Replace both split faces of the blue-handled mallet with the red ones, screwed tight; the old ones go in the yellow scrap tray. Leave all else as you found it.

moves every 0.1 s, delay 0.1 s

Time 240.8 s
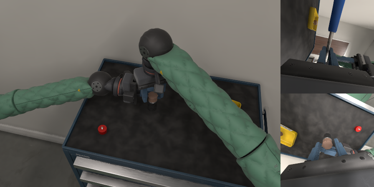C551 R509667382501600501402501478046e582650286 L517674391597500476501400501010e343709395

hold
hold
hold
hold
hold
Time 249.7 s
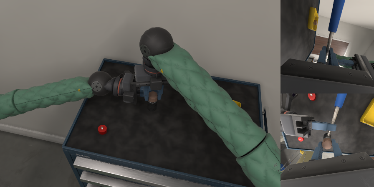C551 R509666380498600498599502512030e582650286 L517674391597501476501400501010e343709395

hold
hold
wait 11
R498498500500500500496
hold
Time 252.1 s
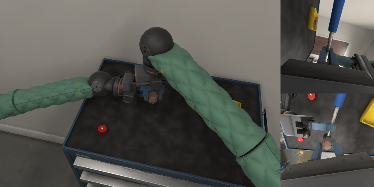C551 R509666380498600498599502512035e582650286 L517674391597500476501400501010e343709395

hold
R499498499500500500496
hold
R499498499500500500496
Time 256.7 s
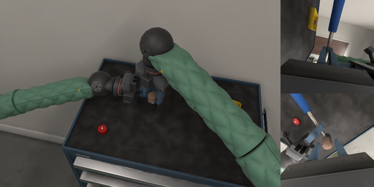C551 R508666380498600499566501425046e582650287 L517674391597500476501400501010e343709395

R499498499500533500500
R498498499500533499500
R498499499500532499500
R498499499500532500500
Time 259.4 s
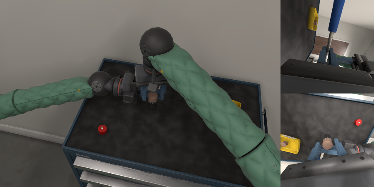C551 R509666382500600499401500488042e582651287 L517674391597500476501400501010e343709395

hold
R499498500500500499496
hold
R498498499500500500496
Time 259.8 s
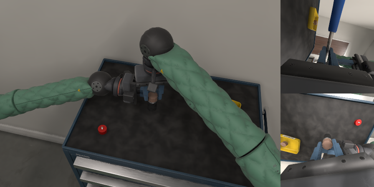C551 R509666382501600499401501488034e582651287 L517674391597500476501400501010e343709395

hold
R498499499500500500496
hold
R499499499500500500496
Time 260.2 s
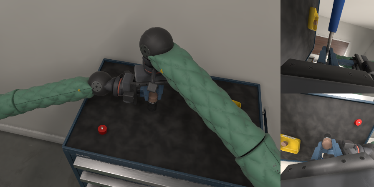C551 R509666382501600499401500488030e582651287 L517674391597501476501400500010e342709395

R499498499
hold
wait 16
R498499499500497500500
R498499499500491500500
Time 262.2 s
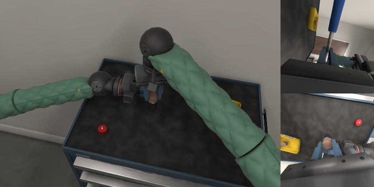C551 R509666382500600499401500488030e582651287 L517674391597501477501400500010e343709395

R498498499500486500500
R498498499500484500500
R498498499500484500500
R498499499500483500500
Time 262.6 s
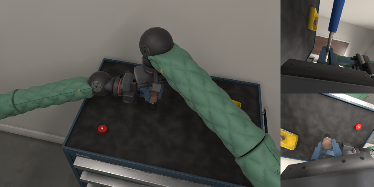C551 R509666382500600500405500469030e582651287 L517674391597501477501400500010e342709395

R499499499500484500500
R499498499500484501500
R499498499500484501500
R498498499500483500500
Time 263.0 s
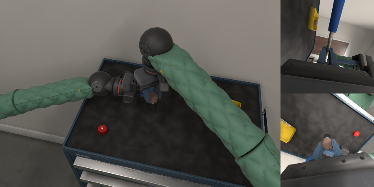C551 R509666382500600500415500448030e582651287 L517674391597501477501400501010e342709395

R498499499500483500500
R498498499500484500500
R498498499500484501500
R498498499500484501500
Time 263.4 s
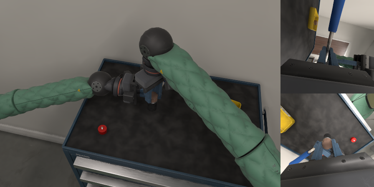C551 R508666382500600500429500430030e582651287 L517674391597501477501400501010e342709395

R498499499500484500500
R498499499500484500500
R498498499499483500500
R498498499499484501500
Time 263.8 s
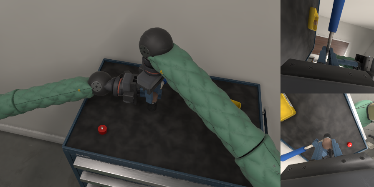C551 R508666382500600501447500415030e581652287 L517675391597501476501400501010e342709395

R498498499500487501500
R499499499500493500500
L499497499501500499500
hold
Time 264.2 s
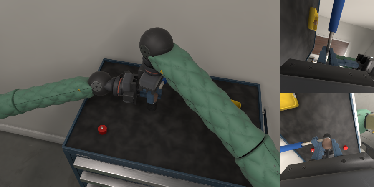C551 R508666382500600501461500408030e582652287 L517674391597501477501400501010e343709395

hold
R498498499499493500500
R498498499500478500500
R498498499500466501500
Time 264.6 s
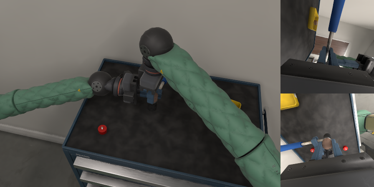C551 R508666382500600500467500406030e581652287 L517674391597500476501400501010e343709395

R498498498500461501500
R498498499499461501500
R498498499499461500500
R498499499500461500500
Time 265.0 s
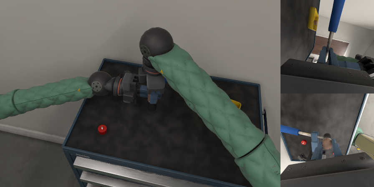C551 R508666381498600500520500402030e581652287 L517674391597500476501400501010e343709395

R498499499500460501500
R499498498500461501500
R499498499500461500500
R498498499500460500500
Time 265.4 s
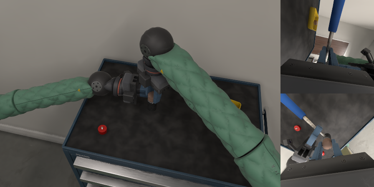C551 R508666380498600500569501428030e581653287 L517674391597500476501400501010e343709395

R498498499500460500500
R498498499500461500500
R498498499500462500500
R498498499499461500500
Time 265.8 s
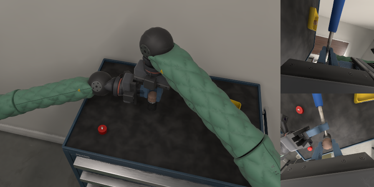C551 R509666380498600499597502475030e581653287 L517674391597500476500400501010e343710395

R498498499499467501500
R498498499500482501500
hold
R498498499500500500500
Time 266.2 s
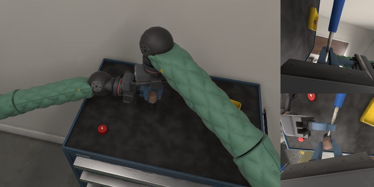C551 R509666380498600498599502512030e581653287 L517674391597501476501400501010e343709395

hold
R498498499500500500500
Re500498501
hold
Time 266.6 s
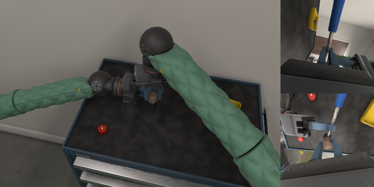C551 R509666380498600498599502512030e581653287 L517674391597500476501400501010e343710395

R498497499e500494501
R498497499
R498496499e500493502
hold
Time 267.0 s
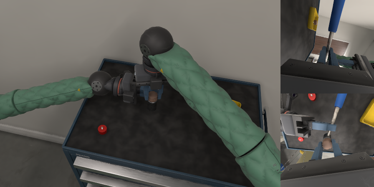C551 R509666380498600498599502512030e582650287 L517674391597500476501400501010e343709395

R498496499e500493502
R498499499e498505503 L498497499
hold
hold
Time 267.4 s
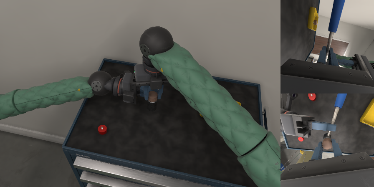C551 R509666380498600498599502512030e582650286 L516674391597501476501400501010e342709395

hold
L499497499
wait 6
R498498499
hold
hold
hold
hold
hold
R498498499500500500516
hold
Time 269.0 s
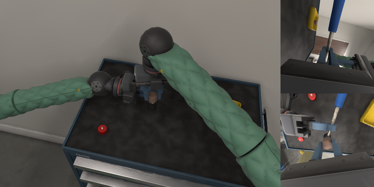C551 R509666380498600498599502512030e582650286 L516674391597500476501400501010e342709395

hold
hold
hold
hold
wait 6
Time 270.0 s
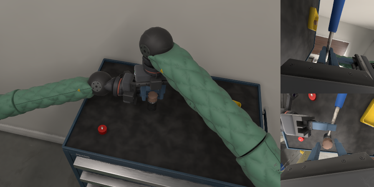C551 R509666380498600498599502512046e582650286 L517675391597500476501400501010e342709395

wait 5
R499499499500507500500
R499499499500519499500
R499498499500529499500
R499498500500532499500
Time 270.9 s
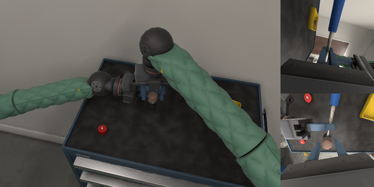C551 R509666380498600498599501489046e582650286 L517675391597500476501400501010e342709395

R499498500500533500500
R498498499500532500500
R498498499500532499500
R498498499500533499500
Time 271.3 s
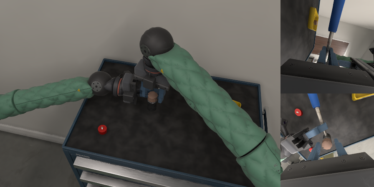C551 R508666380498600499584501445046e582650286 L517675391597500476501400501010e342709395

R498498499500532500500
R499498499500533500500
R499498500500532499500
R498498500500533499500
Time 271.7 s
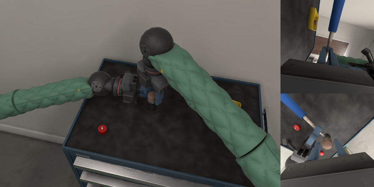C551 R508666381499600499551500414046e582650286 L517675391597500476501400501010e342709395

R498498499500533499500
R499499499500533500500
R499498499500532500500
R498498499500532500500
